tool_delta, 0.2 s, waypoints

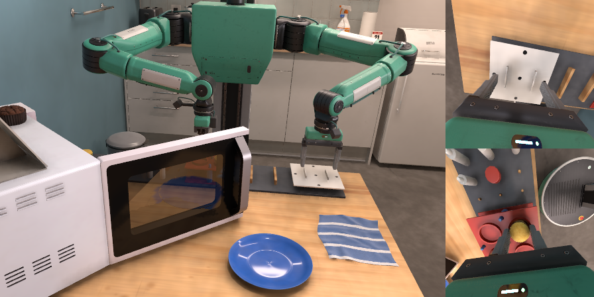R -46 546 1238, 0 100 0, 9 0 100, 43. L 338 558 1163, -1 100 -1, -100 -1 8, 94. Base. Camera 634, 2 41 91, 100 -4 0

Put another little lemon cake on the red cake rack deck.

R500500500500500500516 L500500500 B500500500
